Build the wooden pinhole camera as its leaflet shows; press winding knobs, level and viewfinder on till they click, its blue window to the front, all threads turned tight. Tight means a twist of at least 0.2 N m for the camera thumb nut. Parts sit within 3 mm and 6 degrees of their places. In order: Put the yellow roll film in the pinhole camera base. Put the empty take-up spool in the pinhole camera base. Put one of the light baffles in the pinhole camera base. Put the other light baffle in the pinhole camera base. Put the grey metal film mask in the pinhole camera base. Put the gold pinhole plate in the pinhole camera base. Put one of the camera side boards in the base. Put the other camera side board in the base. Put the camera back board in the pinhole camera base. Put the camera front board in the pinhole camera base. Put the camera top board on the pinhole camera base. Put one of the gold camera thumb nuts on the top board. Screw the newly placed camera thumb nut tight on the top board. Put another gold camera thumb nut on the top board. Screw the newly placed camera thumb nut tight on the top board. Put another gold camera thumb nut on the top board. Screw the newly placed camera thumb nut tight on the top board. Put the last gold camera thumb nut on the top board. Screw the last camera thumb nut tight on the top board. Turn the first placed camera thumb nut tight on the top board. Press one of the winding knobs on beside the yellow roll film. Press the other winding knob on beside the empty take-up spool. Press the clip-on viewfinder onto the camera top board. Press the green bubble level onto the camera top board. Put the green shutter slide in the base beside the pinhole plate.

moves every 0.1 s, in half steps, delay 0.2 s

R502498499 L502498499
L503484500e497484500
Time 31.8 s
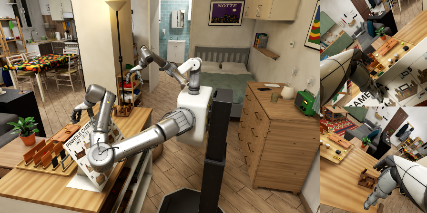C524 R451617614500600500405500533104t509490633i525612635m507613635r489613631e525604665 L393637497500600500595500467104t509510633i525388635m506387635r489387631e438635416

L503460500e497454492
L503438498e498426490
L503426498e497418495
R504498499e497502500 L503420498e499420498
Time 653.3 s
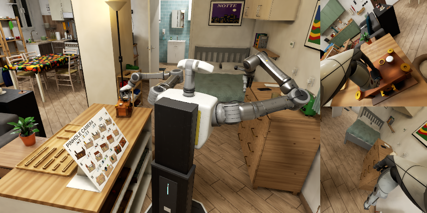C524 R651617587500600500549500587104t509490633i525612635m507613635r489613631e688604504 L423666649501600500600499502020t515473634i517424635m507452568r489453560e532609633

Li499500500m500501506r500503506
L497484495500502500500i499501500m500500506r500503507
L493460493t500500501m499500507r500502507
L477452474m499500506r500501505
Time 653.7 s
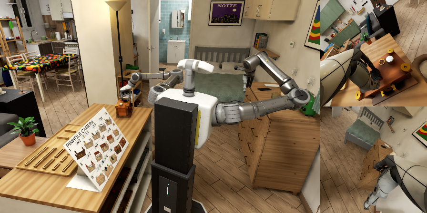C524 R651617587500600500549500587104t509490633i525612635m507613635r489613631e688604504 L423666649501600500600499502024t514477633i517421635m507453572r489455564e532609633

L453466447m500500505
L433484425r500500502e437450515
L423494417502502499500e421448516
L423498415e414452513
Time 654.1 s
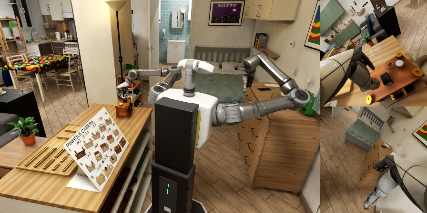C524 R651617587500600500549500587104t509490633i525612635m507613635r489613631e688604504 L417658642501600500600499501024t514477634i517422635m507453579r489457570e527603634

L426498415e414458509
L427498417498500501500e410458504
L426500415
L426500415
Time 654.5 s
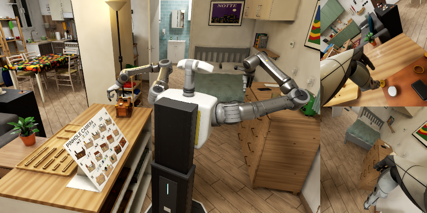C524 R651617587500600500549500587104t509490633i525612635m507613635r489613631e688604504 L401658625502600500600498500024t514477634i517422635m507453580r489457571e509591637

L425498413501502502500
L424498416
L426498415
L426498415
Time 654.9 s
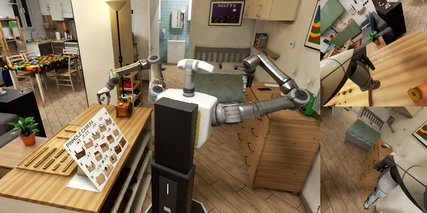C524 R651617587500600500549500587104t509490633i525612635m507613635r489613631e688604504 L386658608501600500600499499024t514477634i517422635m507453580r489457571e488583636

L427498417e399486468
L427500417500502503500
L427500417
L433512422
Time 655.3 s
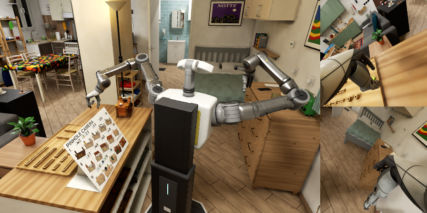C524 R651617587500600500549500587104t509490633i525612635m507613635r489613631e688604504 L371658592501600500600499499024t514477634i517422635m507453580r489457571e465580630

L444532434
L462552453
L480564475
L493570490
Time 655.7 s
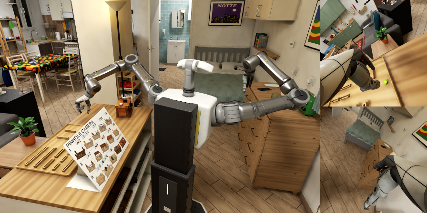C524 R650617587500600500549500587104t509490633i525612635m507613635r489613631e688604504 L358663577501600500600499498024t514477634i517422635m507453580r489457571e446581622

L500570497
L503568498
L503564498
L500544497
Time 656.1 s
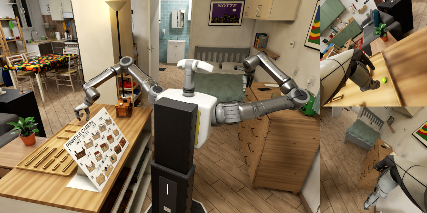C524 R651617587500600500549500587104t509490633i525612635m507613635r489613631e688604505 L356677575500600500600500498024t514477634i517422635m507453580r489457571e438584618

L500520497
hold
hold
L502500499t500499500
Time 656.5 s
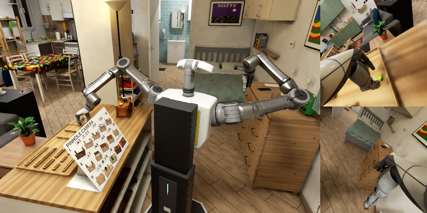C524 R650617587500600500549500587104t509490633i525612635m507613635r489613631e688604505 L356685575500600500600500498024t514477634i517422635m507453580r489457571e434586615

L502512499t501496500i500504500
L502524496t500495499i500504499
L502530496t501485497i501514497m500500498r500500498
L500528497t500499500i500501500m500500501r500500501
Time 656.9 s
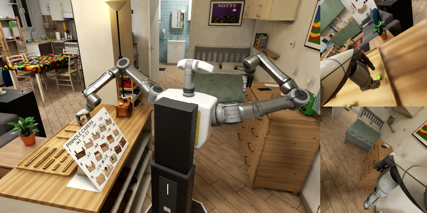C524 R651617587500600500549500587104t509490633i525612635m507613635r489613631e688604505 L356687576500600500600500498020t514474634i517424635m507453580r489457571e433586615

L500518497t500495499i500505499m500500499r500500499
Lt499507501i499495501m500500501r500500501
hold
Lt499505501
